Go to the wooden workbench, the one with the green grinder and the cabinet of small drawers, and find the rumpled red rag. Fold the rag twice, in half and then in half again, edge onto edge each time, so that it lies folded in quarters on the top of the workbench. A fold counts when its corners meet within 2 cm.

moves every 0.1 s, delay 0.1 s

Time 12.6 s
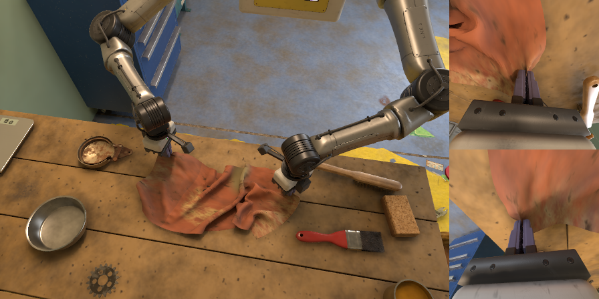C557 R451690375500600500464500407002e413636448 L543690344500600500578500563002e620625369

R490462504 L510462509500480500500
R489466505 L512466510501480500500e516483498
R488468504 L512467510501481500500
R487469503 L513469510500481500500
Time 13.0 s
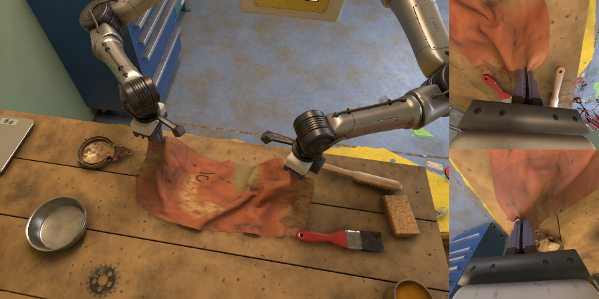C557 R446672377500600500464500407002e409630450 L548672348500600500554500584002e627619368

R487470504 L513470510500481500500
R487470505e492482505 L513470511501481500500
R487470505 L513470510501481500500
R487470504 L513470510500481499500
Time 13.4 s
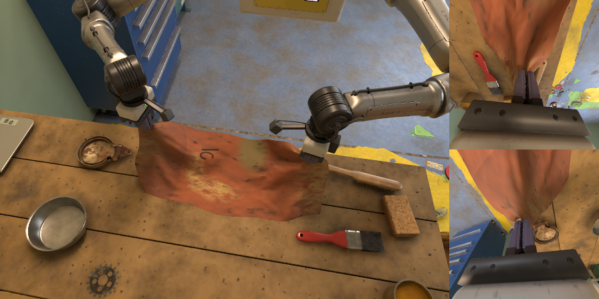C557 R441661379500600500464500407002e405622452 L553661352499600500532500595002e634613369

R487471504 L513471510500481499500
R489474503 L512474509501483500500
R491480503 L509480507501487500500
R495489502 L505488504500493500500
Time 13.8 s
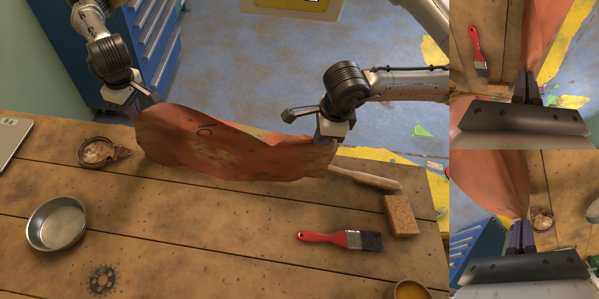C557 R436649380500600500464500407002e403618454 L558649356500600500506500600002e639609370

R498496501
hold
hold
hold
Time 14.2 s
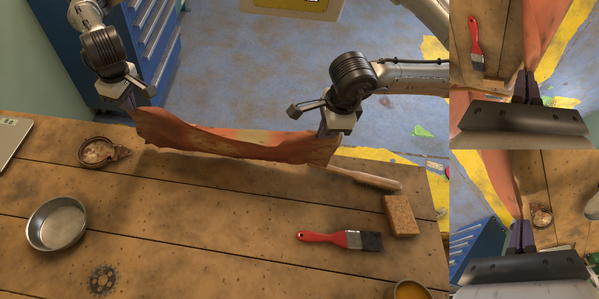C557 R435647381500600500464500407002e403617454 L559647356500600500502500600002e639609370

hold
hold
hold
hold
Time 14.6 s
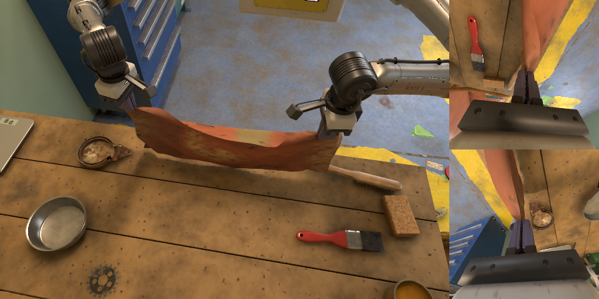C557 R435647381500600500464500407002e403617454 L559647356500600500502500600002e639609370

hold
hold
hold
hold
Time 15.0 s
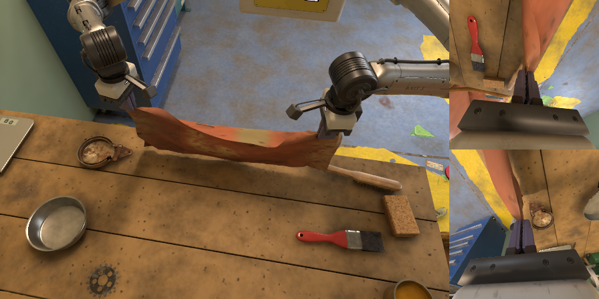C557 R435647381500600500464500407002e403617454 L559647356500600500502500600002e639609370

hold
hold
hold
hold
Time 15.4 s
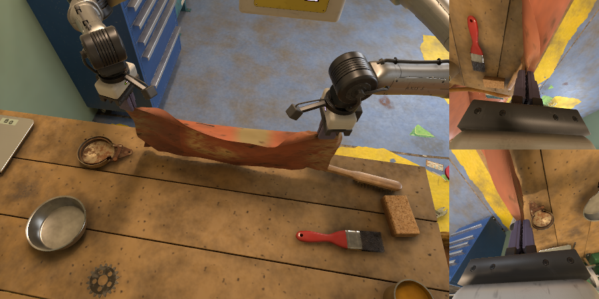C557 R435647381500600500464500407002e403617454 L559647356500600500503500600002e639609370

hold
hold
hold
hold
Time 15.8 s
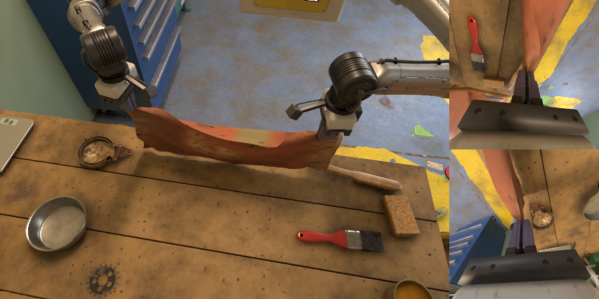C557 R435647381500600500464500407002e403617454 L559647356500600500503500600002e639609370

hold
hold
hold
hold
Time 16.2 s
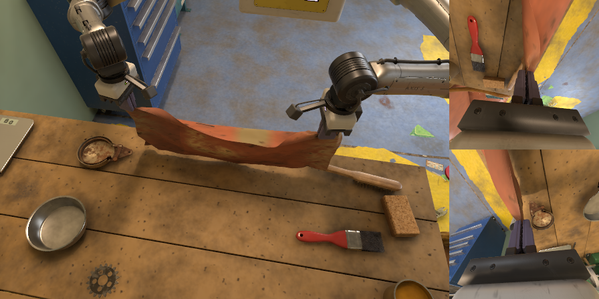C557 R435647381500600500464500407002e403617454 L559647356500600500503500600002e639609370

hold
hold
hold
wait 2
R498505490 L499506490
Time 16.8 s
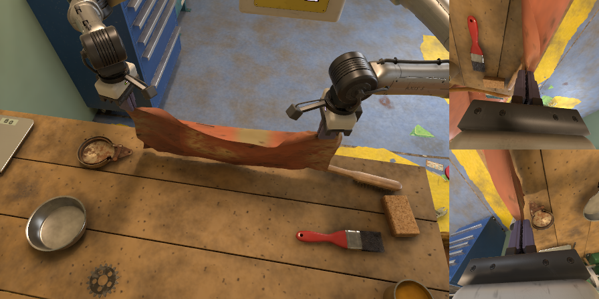C557 R435647381500600500464500407002e403617454 L559647356500600500503500600002e639609370

R496511479 L497514479
R493518467 L495522467
R491522460 L493527460
R491525458 L493529458
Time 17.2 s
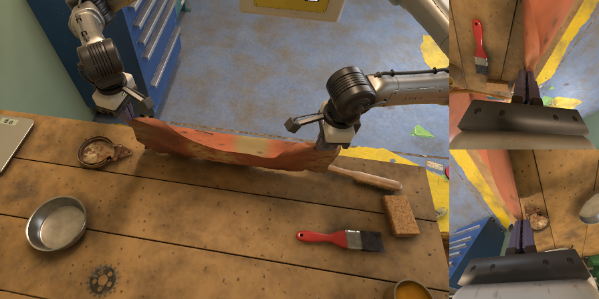C557 R433653371501600501464501407002e408621445 L557654346500600500502500600002e635612369

R491525458 L493529458e479508495
R491527459 L494528460e477507495
R492529460 L494528462e476509496
R493530462 L494528466e475510497
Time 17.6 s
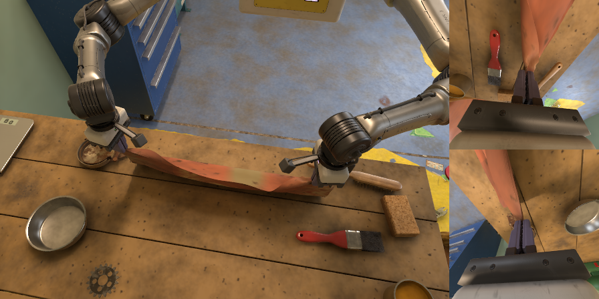C557 R429664353501600501464501407002e416626432 L554666329500600501503499600002e625616367

R493531464 L494528468
R493530465 L494526469
R494529467 L495524470
R495524472 L496520475
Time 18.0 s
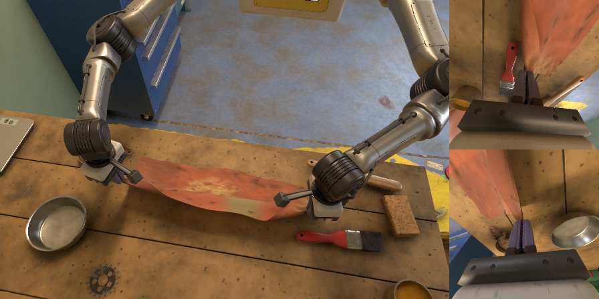C557 R426676338501600501464501407002e428628418 L552677316500600501503499600002e613620367

R496518481 L497515483
R499511499499497501500 L499509499499503500500
R502505516499494501500 L502504514499506500500
R504503531500492500500 L505503525500508500500
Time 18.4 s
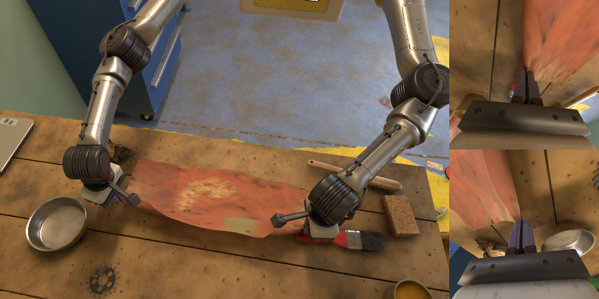C557 R426682333500600500467500406002e430629417 L551682311500600500505500600002e611622367

R507504537501490499500 L506504530500510500500
R507505537501490499500 L506505530500510500500
R507507535500491499500e477503532 L506507529500510500500e522502504
R507509534500492500500 L505509528501509500500
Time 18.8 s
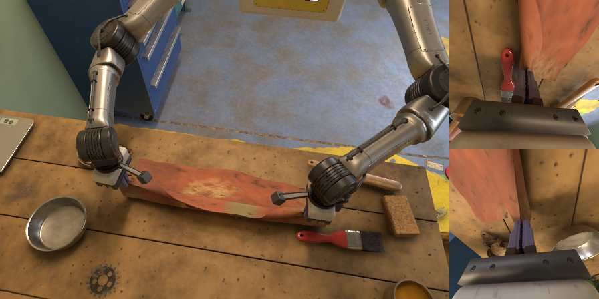C557 R428684348500600500480500402002e420632431 L553684324500600499519501598002e621624369

R506511534501493500500 L505511527501508500500
R506512533501494499500 L505512526500508500500
R505512531500494499500 L505511524500507500500
R505510526500495500500 L504509521500506500500
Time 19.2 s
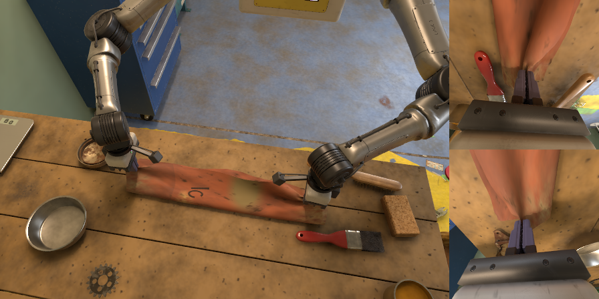C557 R431689362500600500489500401002e413634443 L555689335500600499531501595002e628626371

R504508520500496500500 L503508516500505500500
R502505511 L501505508
hold
L500499500501500500500
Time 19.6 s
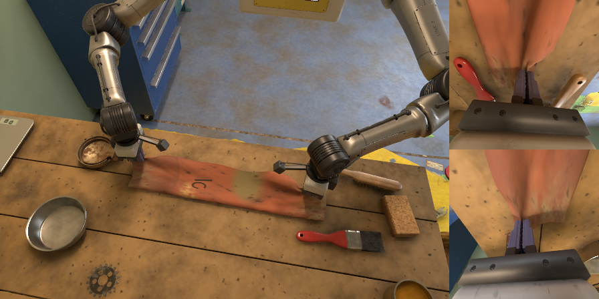C557 R432692369500600500494500400002e411634447 L557692341500600499536501593002e630628372

hold
hold
hold
hold
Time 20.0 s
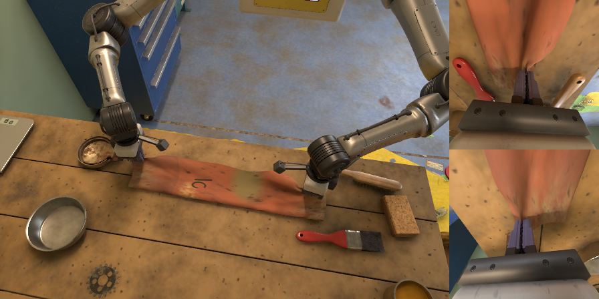C557 R432692369500600500494500400002e412634447 L557691341500600500536500593002e630628372

hold
hold
R502503506 L500504503
R502507511 L501508505
R501512510 L501513506
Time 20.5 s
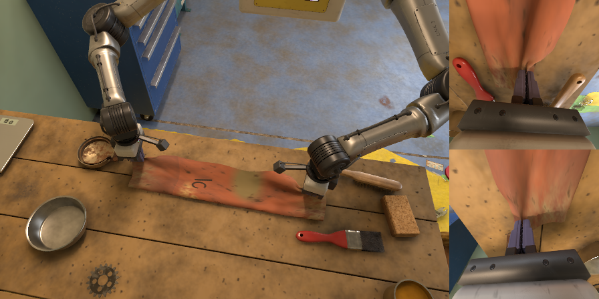C557 R433692370500600500494500400002e411634449 L557692341500600500536500593002e630628372

R500515505 L501515503
R500516501 L500515500
R500514499 L500514499
R500508499500499500500 L500509500
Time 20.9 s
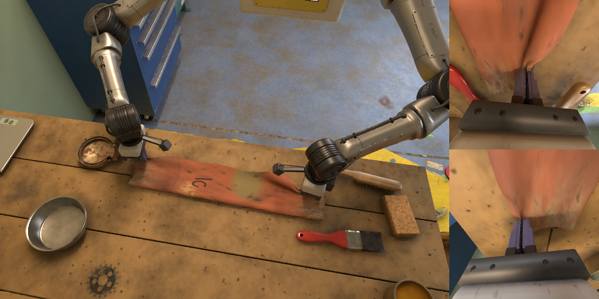C557 R433699372500600500494500400002e412636450 L557698342500600500536500593002e629632373

R501503500
L501502501
hold
R500501501
hold
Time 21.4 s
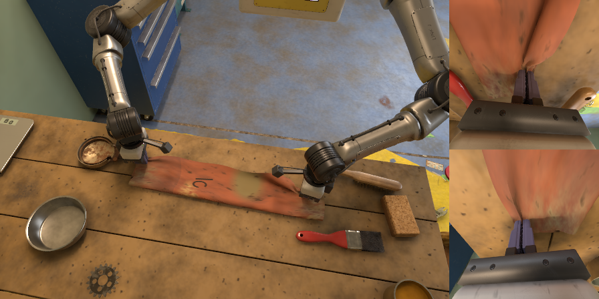C557 R433700372500600500495500400002e412637449 L557700342500600500536500593002e629632374

R500501501500500500526 L501502501500500499526
hold
hold
L501502501500500500500
hold
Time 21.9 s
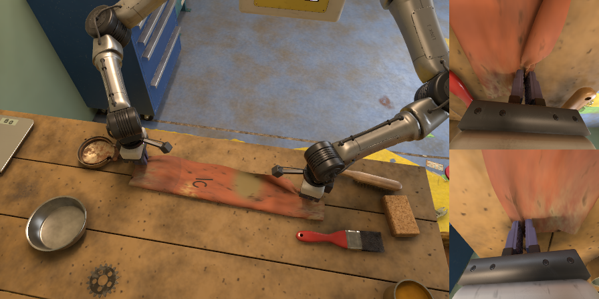C557 R433700372500600500495500400018e412636450 L557700342500600500536500593017e629632374

hold
hold
hold
R500499500 L500500500
R500488500 L500489500
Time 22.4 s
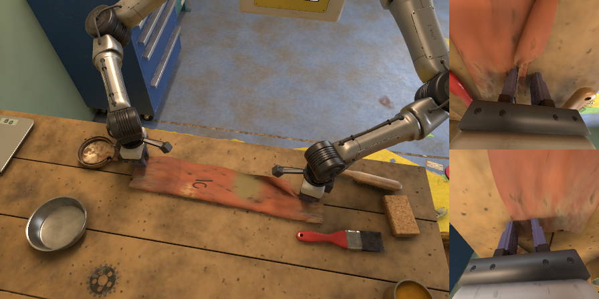C557 R433700372500600500495500400028e412636450 L557699342500600500536500593028e629632374

R500476499 L500477500e504486495
R500470499 L500470499
R500473499 L500472499
R500483500 L500483501
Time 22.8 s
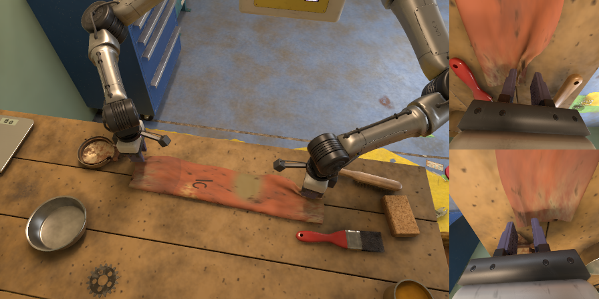C557 R433689372500600500495500400028e410633450 L557689342500600500536500593028e631626372

hold
L500500500
hold
hold
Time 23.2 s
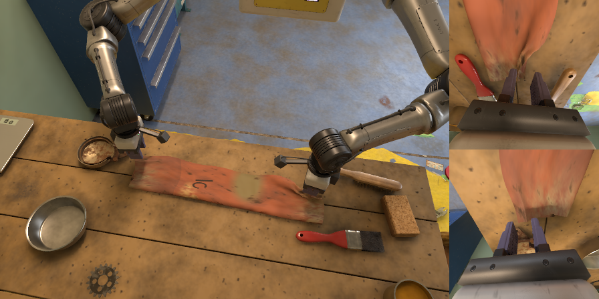C557 R433687372500600500495500400028e410632450 L557688342500600500536500593028e631625372

hold
L500508498500500500496
L500515496500500500491
L500520494
L500520494
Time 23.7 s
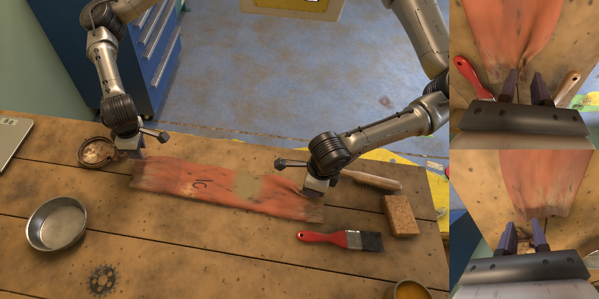C557 R433688372500600500495500400028e410632450 L557692341500600500536500593022e630628372

L500519496
L501517498
L500510500
hold
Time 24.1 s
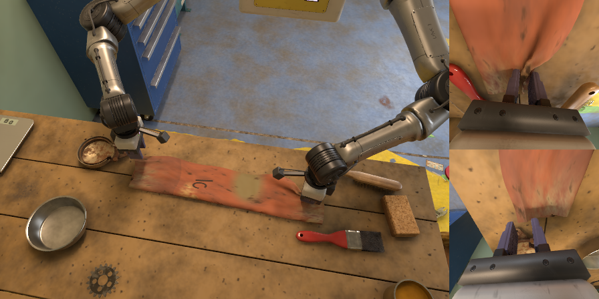C557 R433688372500600500495500400028e410632450 L557699339500600500536500593019e628631373

L500500500
L500500500500500500490
L500500500500500500490
L500500500500500500490
hold
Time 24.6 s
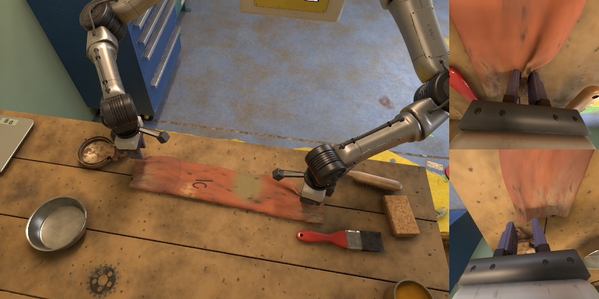C557 R433688372500600500495500400028e410632450 L557699339500600500536500593015e628631373

hold
L500500500500500500495
L500500500500500500495
L500500500500500500495
L500500500500500500495
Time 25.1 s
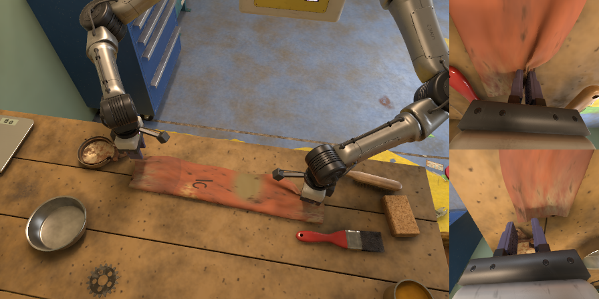C557 R433688372500600500495500400028e410632450 L557699339500600500536500593004e628631373

hold
hold
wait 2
L500501500500500500490
hold
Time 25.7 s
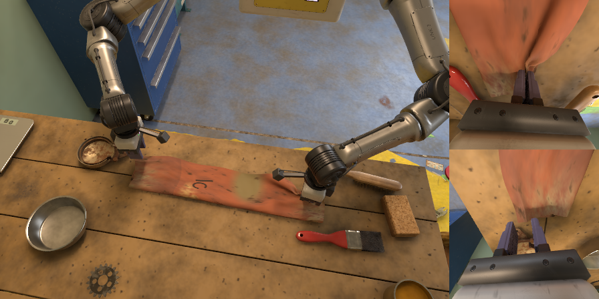C557 R433688372500600500495500400028e410632450 L557699339500600500536500593003e628631373

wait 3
L501493500
L503486500
L508485498
R500500500 L512491497
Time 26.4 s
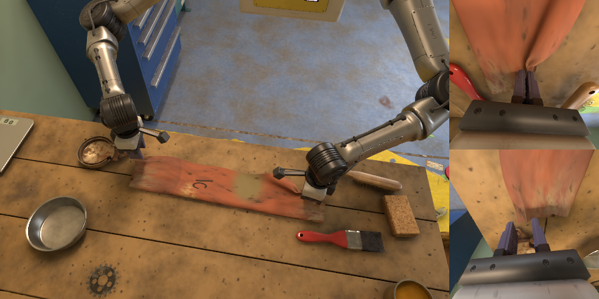C557 R433688372500600500495500400028e410632450 L558696339500600500536500593003e630629373

L509496498
hold
hold
hold
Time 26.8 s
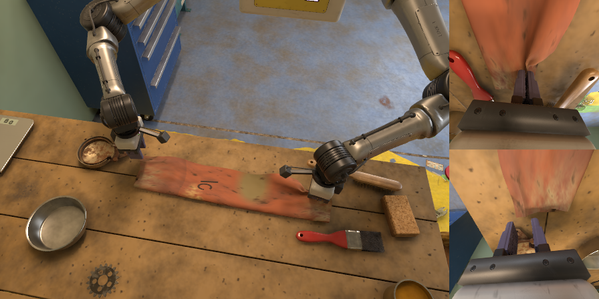C557 R433688372500600500495500400028e410632450 L561694339500600500536500593003e632628373

hold
hold
hold
hold
